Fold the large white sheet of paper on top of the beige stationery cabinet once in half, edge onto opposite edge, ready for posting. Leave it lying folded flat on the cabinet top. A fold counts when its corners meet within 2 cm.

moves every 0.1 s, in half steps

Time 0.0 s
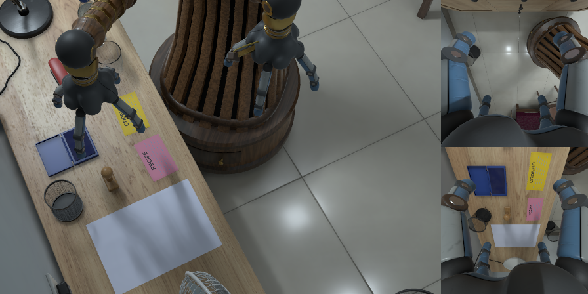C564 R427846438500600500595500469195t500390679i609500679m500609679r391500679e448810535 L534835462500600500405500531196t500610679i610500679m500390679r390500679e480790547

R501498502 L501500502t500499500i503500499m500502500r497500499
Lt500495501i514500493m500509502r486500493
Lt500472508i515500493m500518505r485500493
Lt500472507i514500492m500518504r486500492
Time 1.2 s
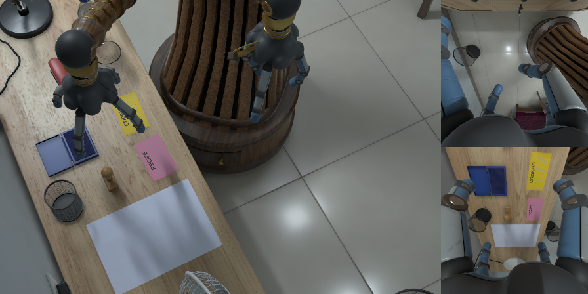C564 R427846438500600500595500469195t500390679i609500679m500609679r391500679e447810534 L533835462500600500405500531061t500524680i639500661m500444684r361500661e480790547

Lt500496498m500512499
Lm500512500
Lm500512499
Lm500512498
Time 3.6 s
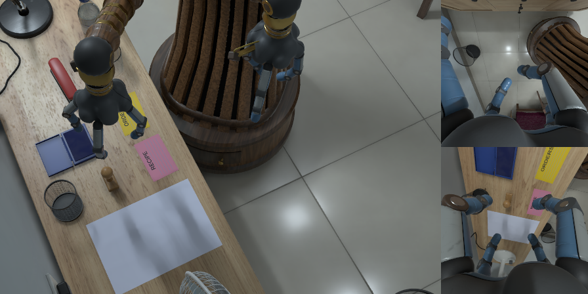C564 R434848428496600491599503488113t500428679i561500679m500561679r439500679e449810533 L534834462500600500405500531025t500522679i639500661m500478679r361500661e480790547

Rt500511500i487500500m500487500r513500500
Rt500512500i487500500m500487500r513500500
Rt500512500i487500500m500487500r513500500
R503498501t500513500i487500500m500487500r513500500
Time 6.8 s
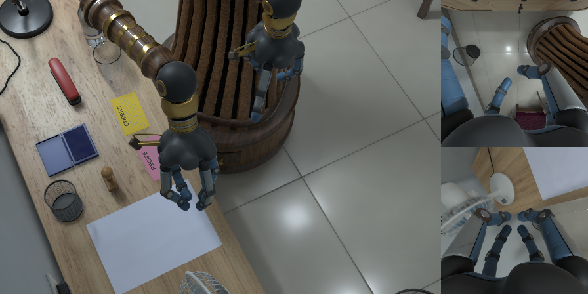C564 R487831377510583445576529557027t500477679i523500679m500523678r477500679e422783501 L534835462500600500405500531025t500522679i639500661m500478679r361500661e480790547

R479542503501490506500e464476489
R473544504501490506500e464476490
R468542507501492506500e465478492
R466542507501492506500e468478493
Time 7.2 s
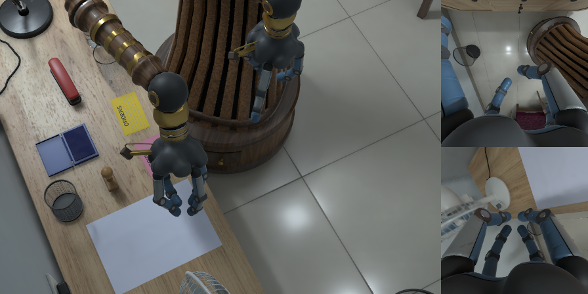C564 R481841377509583446571533562027t500477679i523500679m500523678r477500679e414779500 L534835462500600500405500531025t500522679i639500661m500478679r361500661e480790547

R464540508503494505500e472480493
R462538509503496505500e475482494
R462534509503496505500e478482495
R462532509503496505500e480484496
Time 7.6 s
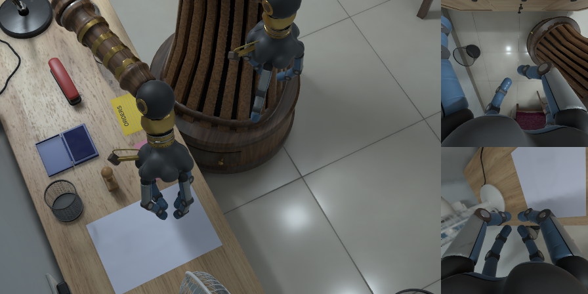C564 R472850379507585447567535565027t500477679i523500679m500523678r477500679e407775500 L534834462500600500405500531025t500522679i639500661m500478679r361500661e480790547

R467526509503498505500e485486496
R471522509503498505500e487488495
R477518507e491490495
R483514506e494492496
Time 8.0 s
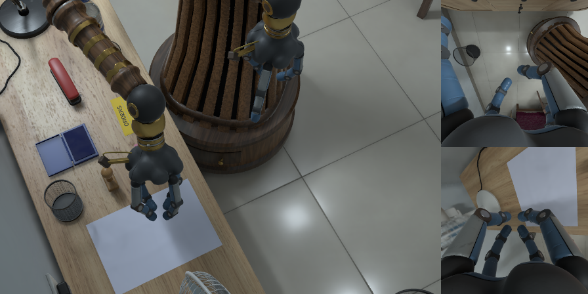C564 R466855380505585448565536566027t500477679i523500679m500523678r477500679e403773500 L534834462500600500405500531025t500522679i639500661m500478679r361500661e480790547

R489508505501500502500
R495502503
hold
hold
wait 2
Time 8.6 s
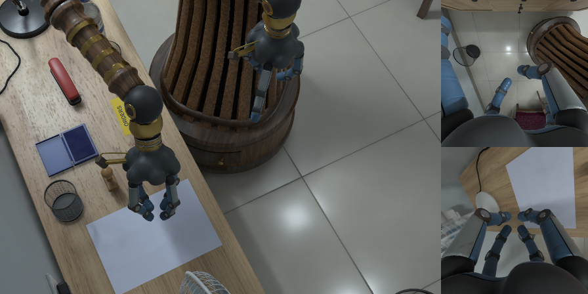C564 R465856380505586448565537566027t500477679i523500679m500523678r477500679e402772500 L534834462500600500405500531025t500522679i639500661m500478679r361500661e480790547

hold
L502502504
L502504504500502500500
L501506502499504498500
L503508501499504498500
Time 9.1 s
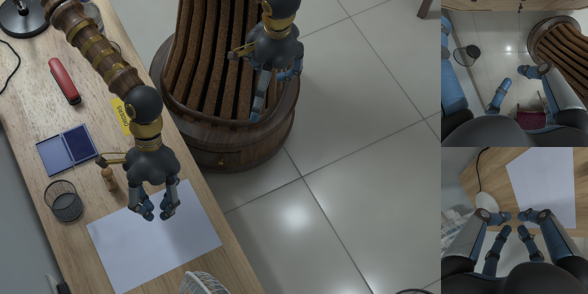C564 R465856380505586448565537566027t500477679i523500679m500523678r477500679e402772500 L534835462501600500405501533025t500522679i639500661m500478679r361500661e480790548

L503510501499504498500
L501510502497506499500
L501512502497508499500
L502514504499508498500e515514508
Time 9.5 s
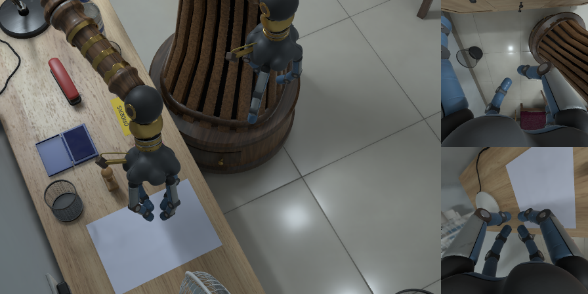C564 R465856380505586448565537566027t500477679i523500679m500523678r477500679e402772500 L534838462502600499407502537025t500522679i639500661m500478679r361500661e482792551

L503518501499508498500e518516509
L503520501499508498500e517514512
L503520501498510496500e518512514
L503520501496512497500e518514516
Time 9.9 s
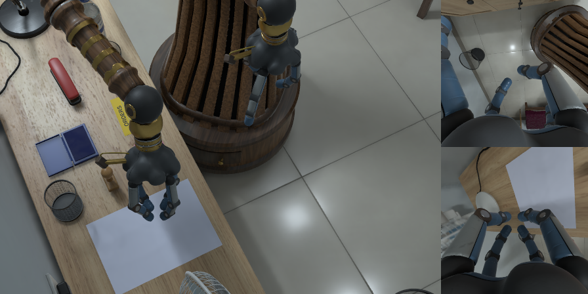C564 R465856380505586448565537566027t500477679i523500679m500523678r477500679e402772500 L534842462504600498410505543025t500522679i639500661m500478679r361500661e485794554

L503522501496512497500e520516515
L504524500496512497500e522516514
L503526501496512497500e525516515
L504528500496512497500e527518516
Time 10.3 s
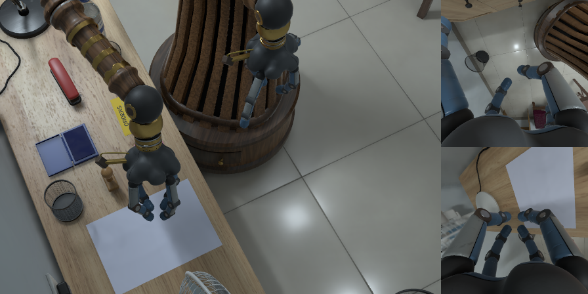C564 R465856380505586448565537566027t500477679i523500679m500523678r477500679e402772500 L534848461506600495414508551025t500522679i639500661m500478679r361500661e490798559

L506528499498514496500e529518515
L505528497496516497500e529518515
L506530495496516497500e532520516
L506530495496516497500e534520515
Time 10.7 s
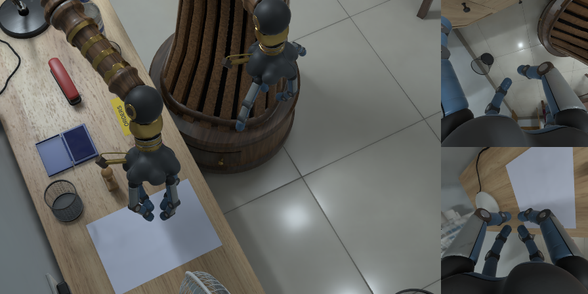C564 R465856380505586448565537566027t500477679i523500679m500523678r477500679e402772500 L535855460508599492421511560025t500522679i639500661m500478679r361500661e497802563

L508530494494516496500e536520516
L507530492494516496500e539520517
L507530492494516496500e542520513
L508530489494516496500e543520511
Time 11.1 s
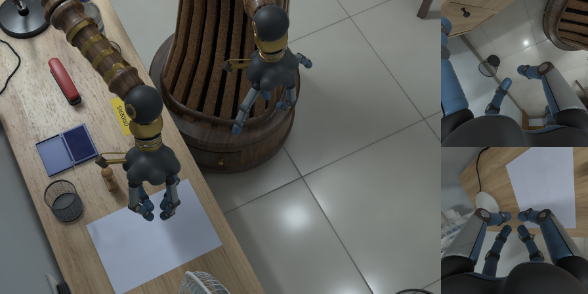C564 R465856380505586448565537566027t500477679i523500679m500523678r477500679e402772500 L537861458510599487429516569025t500522679i639500661m500478679r361500661e505805567

L507530488493518499500e544522508
L510528484493518499500e546522504
L511526481492518497500e548520504
L509526478492518497500e549520501
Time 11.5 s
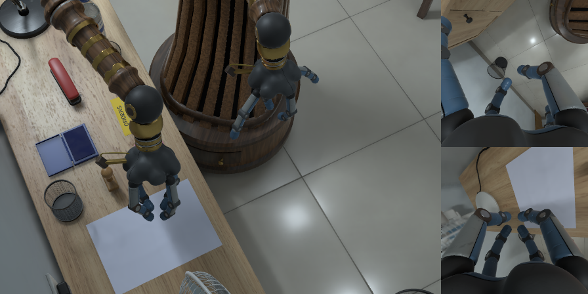C564 R465856380505586448565537566027t500477679i523500679m500523678r477500679e402772500 L539868454510598481440521577025t500522679i639500661m500478679r361500661e514810570

L508526476490518498500e550520498
L508524474490518498500e549518496
L508520470490518498500e549518492
L506518466491518500500e550518489
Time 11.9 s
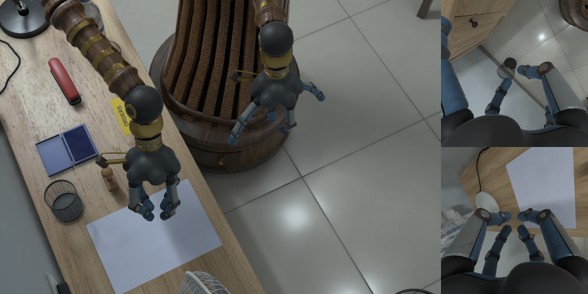C564 R465856380505586448565537566027t500477679i523500679m500523678r477500679e402772500 L540873447509596474452527583025t500522679i639500661m500478679r361500661e525814570

L505516464489518501500e551518487
L503512461487518500500e550516485
L500510458487518502500e549514481
L499508456487516502500e547514478
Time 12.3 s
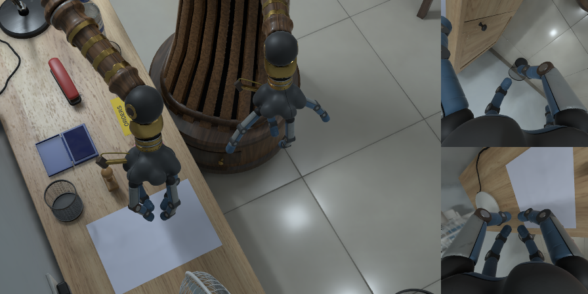C564 R465856380505586448565537566027t500477679i523500679m500523678r477500679e402772500 L541877438504594465463534586025t500522679i639500661m500478679r361500661e535817567

L497504457488514503500e544512477
L494502461489512505500e542510476
L493498468491510509500e538508477
L493498477494504512500e534508479
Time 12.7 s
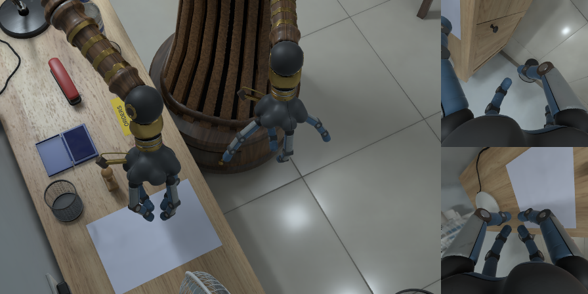C564 R465856380504586448565537566027t500477679i523500679m500523678r477500679e402772500 L539878428498591458470540587025t500522679i639500661m500478679r361500661e544819563

L495498489498498514500e530506484
L497496504502494519500e528504489
L501496520509488523500e525502497
L505496538515482526500e524502504
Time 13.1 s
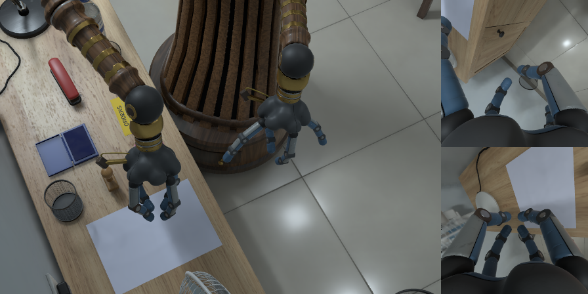C564 R465856380504586448565537566027t500477679i523500679m500523678r477500679e402772500 L538877428487590459460533586025t500522679i639500661m500478679r361500661e550820561

L510496553520478528500e525500510
L515492564523476529500e525498515
L518486571527474529500e526498518
L519482573529474528500e530498517
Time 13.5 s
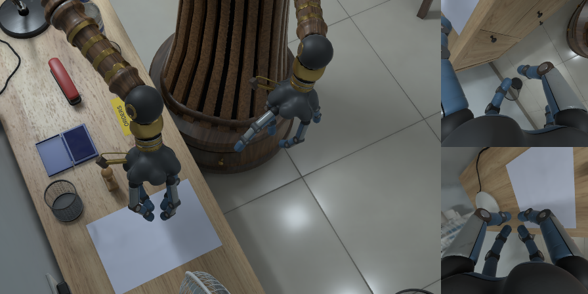C564 R465856380504586448565537566027t500477679i523500679m500523678r477500679e402772500 L541876441474592470440509580025t500522679i639500661m500478679r361500661e555819567

L521478572530476526500e532496516
R499498503 L527472567528478522500e532496511
L533470560526482518500e534498506
L538474548522490514500e534500497
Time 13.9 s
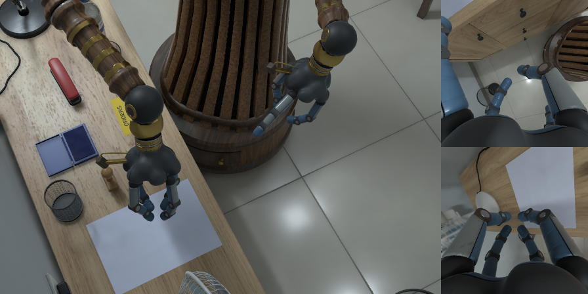C564 R465856380504586449565537566027t500477679i523500679m500523678r477500679e402772500 L546870456462591483428483568025t500522679i639500661m500478679r361500661e563818571

L546478531518498509500e532502485
L553482513511504504500e528504471
L556490493504512500500e520508459
L559498479497520499500e514510447
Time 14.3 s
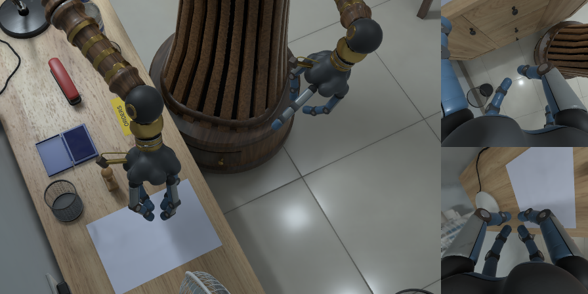C564 R465856380504586448565537566027t500477679i523500679m500523678r477500679e402772500 L557866459459591491431475568025t500522679i639500661m500478679r361500661e569818567

L557504466492524497500e509510440
L551508458489528496500e502508435
L546510456488530497500e494506432
L536510459487532500500e489506434
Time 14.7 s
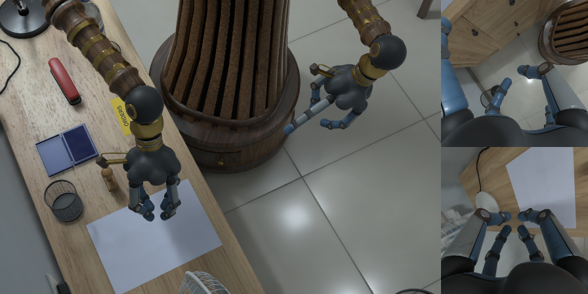C564 R465856380504586448565537566027t500477679i523500679m500523678r477500679e402772500 L569868450458590493446481582025t500522679i639500661m500478679r361500661e570820554

L527512463486532502500e484504439
L515514466487530504500e479504441
L507514472487528504500e476502445
L499516474486528507500e471500448
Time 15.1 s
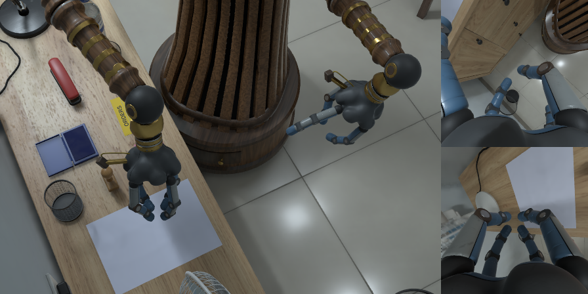C564 R465856380504586448565537566027t500477679i523500679m500523678r477500679e402772500 L573872442452588495468488594025t500522679i639500661m500478679r361500661e566821542

L489516477486526509500
L481514478488518512500
L477510475491510513500e456496450
L472508474495500513500e447494445
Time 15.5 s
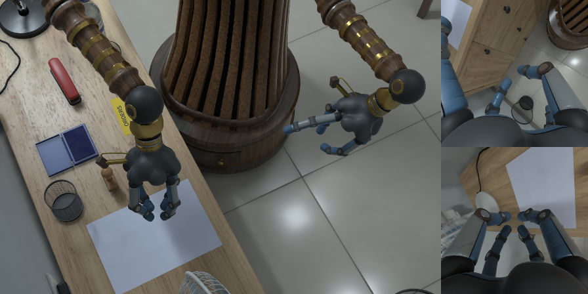C564 R465856380504586448565537566027t500477679i523500679m500523678r477500679e402772500 L570875436443582495483495598025t500522679i639500661m500478679r361500661e559820532

L464506471500490513500e445492451
L468500471504480513500e447490454
L468496471510472515500e445488455
L468494471514468515500e449486458
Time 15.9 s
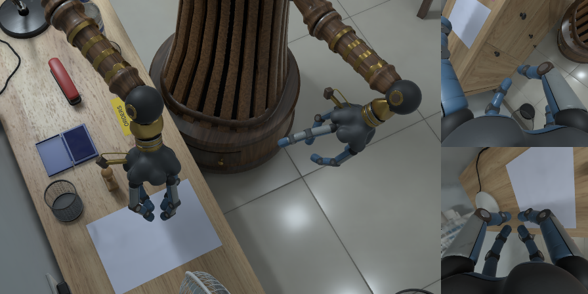C564 R465856380504586449565537566027t500477679i523500679m500523678r477500679e402772500 L562875429435575489471489595025t500522679i639500661m500478679r361500661e548819522

L470494470516466515500e450484460
L471494472518464516500e451482463
L470494474521462516500e452482465
L471494476521464516500
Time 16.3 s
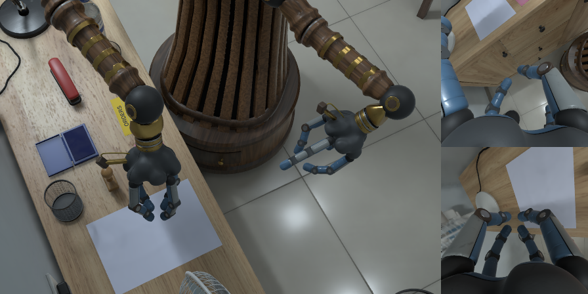C564 R465856380504586449565537566027t500477679i523500679m500523678r477500679e402772500 L556874422430568480449471581025t500522679i639500661m500478679r361500661e537815515

L470494479521466516500
L469494482522466518500
L467494482522466518500
L466496485522470518500
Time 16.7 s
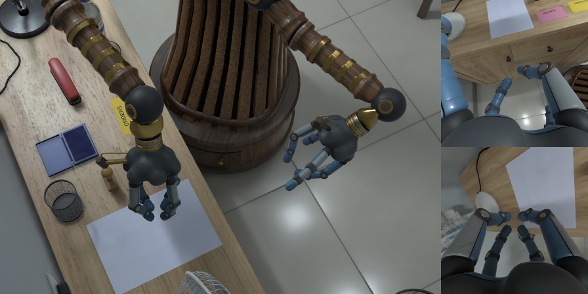C564 R465856380504586449565537566027t500477679i523500679m500523678r477500679e402772500 L549873417427562472436451559025t500522679i639500661m500478679r361500661e528811509

L465498488522472518500
L465498488522474518500
L464498490522476518500
L466498494520478519500
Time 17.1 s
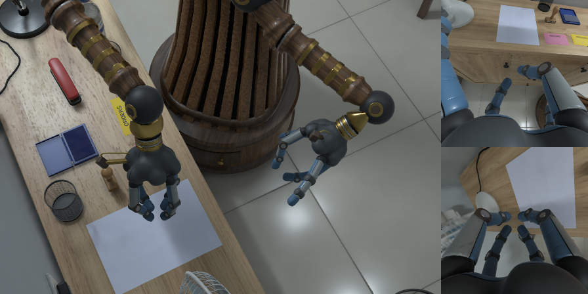C564 R465856380504586449565537566027t500477679i523500679m500523678r477500679e402772500 L541873414424556467435433535025t500522679i639500661m500478679r361500661e520807504

L464498495520478519500
L464498495519480517500
L465498497518482516500
L468498498518484516500
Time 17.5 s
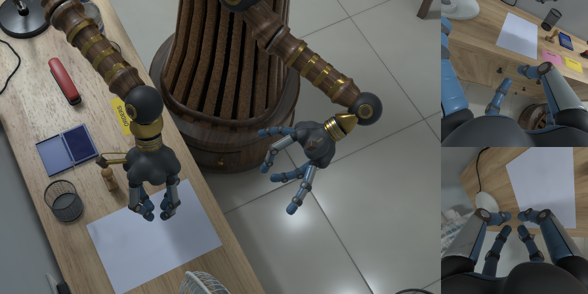C564 R465856380504586448565537566027t500477679i523500679m500523678r477500679e402772500 L534873412422551463441420514025t500522679i639500661m500478679r361500661e513802501

L468498498518486514500e482486491
L469498499516488515500e484488494
L470498501515488513500
L474498501514490511500
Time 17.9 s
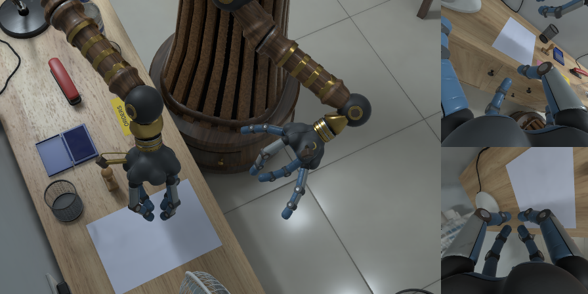C564 R465856380504586448565537566027t500477679i523500679m500523678r477500679e402772500 L527873411421547461450414498025t500522679i639500661m500478679r361500661e508799499

L476498500512492512500
L478498500511492510500
L480498501511492508500
L481498502508494507500
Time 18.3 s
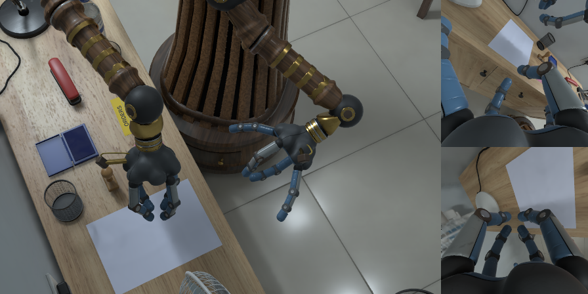C564 R465856380504586449565537566027t500477679i523500679m500523678r477500679e402772500 L522873411420544460457410487025t500522679i639500661m500478679r361500661e505796498

L486498502507496505500
L487498502504496505500
L490498503504496505500
L493498503504498503500
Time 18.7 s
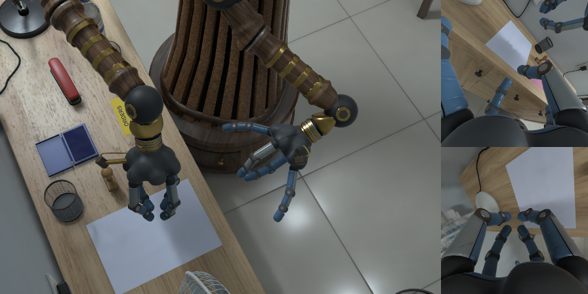C564 R465856380504586448565537566027t500477679i523500679m500523678r477500679e402772500 L519873411419542459462409482025t500522679i639500661m500478679r361500661e503795497

hold
hold
hold
R499502503 L501502502e505508502
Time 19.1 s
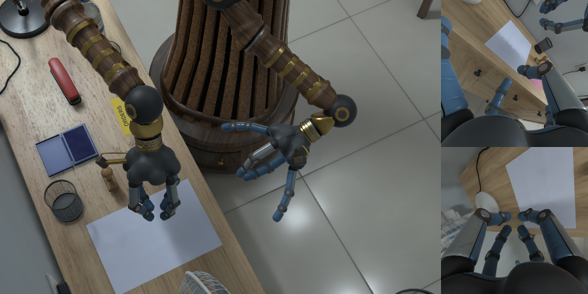C564 R465856380504586448565537566027t500477679i523500679m500523678r477500679e402772500 L519873411419542459462409481025t500522679i639500661m500478679r361500661e503794497

R499512503e505512496 L501512502e505518502
R502526504e505528496 L499526503e504530498
R501540502e507538497 L498540501e503540496
R501552502e510544497 L498550501e507544497
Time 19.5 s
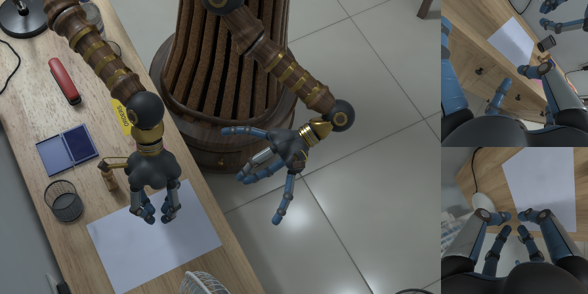C564 R465863380504586449565537566027t500477679i523500679m500523678r477500679e402778500 L519881411419543459462410481025t500522679i639500661m500478679r361500661e503800498

R499546503e507542497 L501546502e507542497
R500540504e505540497 L501540502e505542497
R499536503e505538496 L499538503e503540496
R501536502e505538496 L499536503e501540497
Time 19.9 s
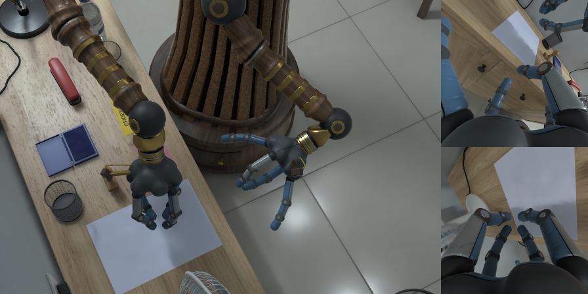C564 R465873380504586448565537566027t500477679i523500679m500523678r477500679e403787500 L519890411419542459462409481025t500522679i639500661m500478679r361500661e504810497

R501534502e505538496 L499536503e501540497
R499538503e505540497 L499538503e503540496
R499538503e505538497 L499538503e503540496
R499532503e503536496 L501532502e501538497
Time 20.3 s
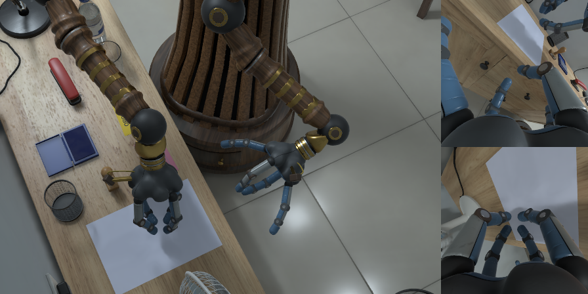C564 R465882380504586449565537566027t500477679i523500679m500523678r477500679e403796500 L519899411419542459462409481025t500522679i639500661m500478679r361500661e504818497

R501520502e500532496 L501522502e496534497
R501508502
hold
hold
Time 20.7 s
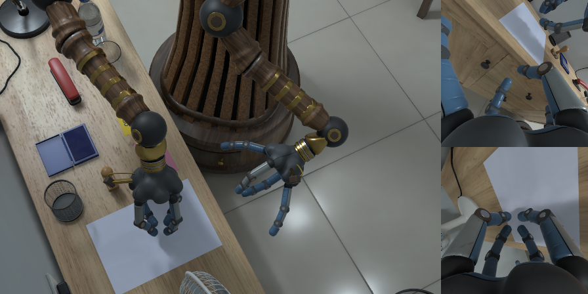C564 R465883380504586448565537566027t500477679i523500679m500523678r477500679e402800500 L518901411419542459462409481025t500522679i639500661m500478679r361500661e503823497

hold
hold
R503518507
R507534510
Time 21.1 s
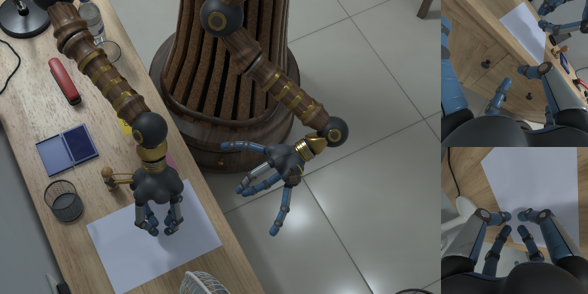C564 R465886381504586449565536567027t500477679i523500679m500523678r477500679e403801500 L519901411419543459462409481025t500522679i639500661m500478679r361500661e503823497

R508538507
R504532505500500500500
R502526504
R499518503
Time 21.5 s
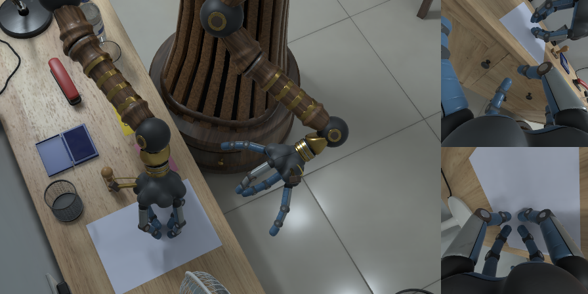C564 R466893381505586449565536567027t500477679i523500679m500523678r477500679e406803500 L519901411419543459462409481025t500522679i639500661m500478679r361500661e503823497

R499514503
R501512502
R499508503
hold
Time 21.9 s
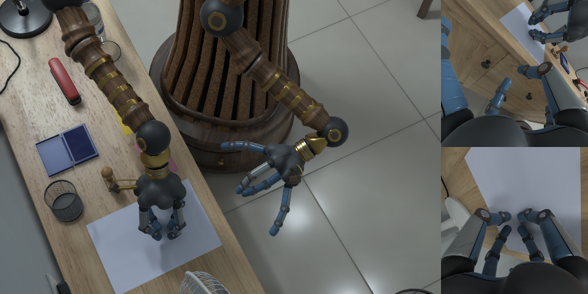C564 R466896381505586449565536567027t500477679i523500679m500523678r477500679e407804501 L519901411419543459462409481025t500522679i639500661m500478679r361500661e503823497

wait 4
Ri502500501
Rm500501501
hold
hold
R499502503
R499506503i502501501m501501501
R499506503i503501501
hold
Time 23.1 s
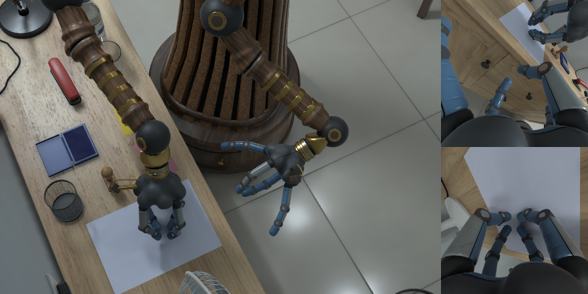C564 R466896381505586449565536567025t500477679i522499678m499522678r477500679e407805501 L519901411419542459462409481025t500522679i639500661m500478679r361500661e503823497

Rm502503501
Ri504502502
hold
Ri505502502m503504502
R502504504
R510504506
R519504513i506503503m503504502
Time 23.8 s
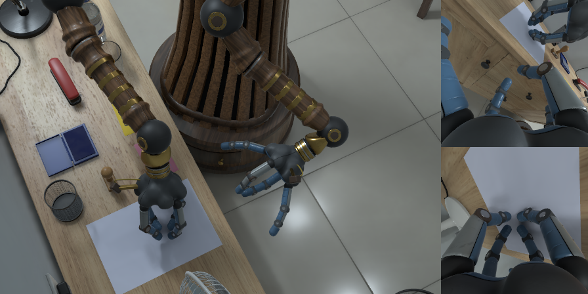C564 R467896382504586449565537566025t500477679i523498678m500522678r477500679e408805501 L519901411419543459462409481025t500522679i639500661m500478679r361500661e503823497

R534504519m503505503
R542504524m502506503
R546504527i505505502
R547506529
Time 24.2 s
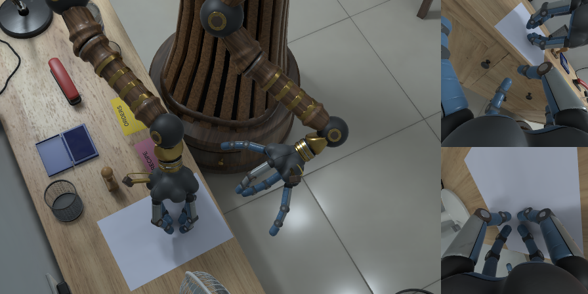C564 R475896386504586448565537566025t500477679i524498679m501522678r477500679e409806501 L519901411419542459462409481025t500522679i639500661m500478679r361500661e503823497

R548506526i504506502m501507503
R545506525m500507503
R536506520
R528504518i504506502m500508503
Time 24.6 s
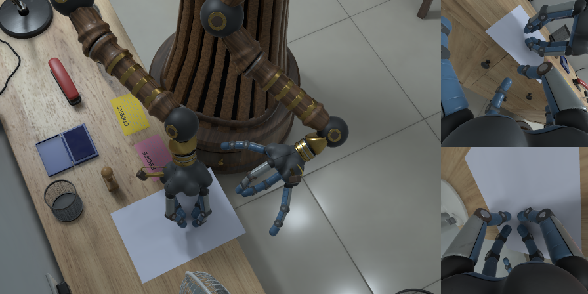C564 R483896390504586448565537566026t500477679i523499679m500522679r477500679e412808502 L519901411419542459462409481025t500522679i639500661m500478679r361500661e503823497

R517502512
R507496505
R504482505i504505502
R504470505e492484488
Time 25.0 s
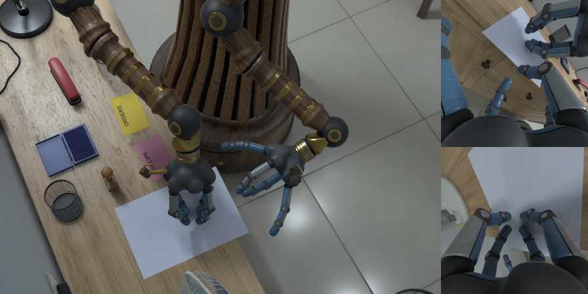C564 R484893391504586449565537567032t500477679i527505680m501529681r477500679e412808502 L519901411419543459462409481025t500522679i639500661m500478679r361500661e503823497

R502474504i499498500m500498499e495486489
Ri497495499m499495498
hold
Ri498498499
Rm500498499
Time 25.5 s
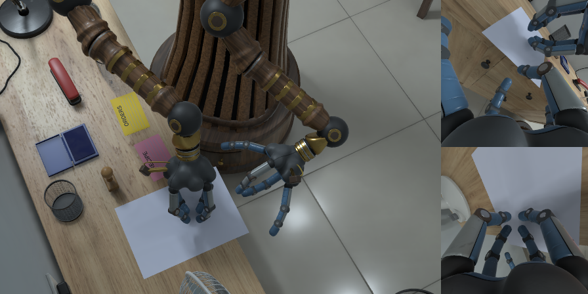C564 R484891391504586449565536567028t500477679i524500680m500524679r477500679e411806501 L519901411419543459462409481025t500522679i639500661m500478679r361500661e503823497

hold
R493492499 L495500498
R479482497 L488502493500502500500
R462472494 L478502486501504502500
R449464491 L467500482500506500500
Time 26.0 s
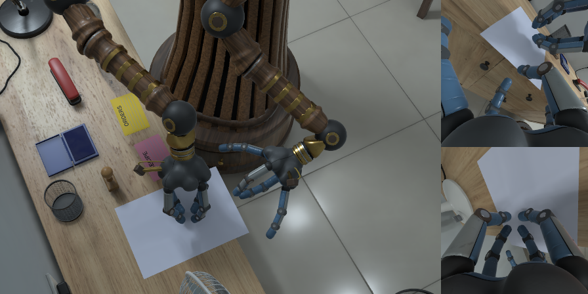C564 R480888390504586449565537566027t500477679i524500679m500524679r477500679e408805501 L516901409418542460462409481025t500522679i639500661m500478679r361500661e504822497

R442460490 L464498480
R440458491 L462498481500502500500
R447462490 L469496486
R459470493 L480496492
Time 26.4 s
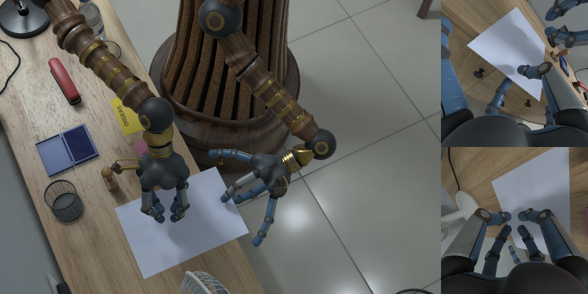C564 R468879387505586448565536566027t500477679i524500679m500524679r477500679e399802503 L508901404417542462462409482025t500522679i639500661m500478679r361500661e502821495

R476480496 L489496496
hold
hold
hold
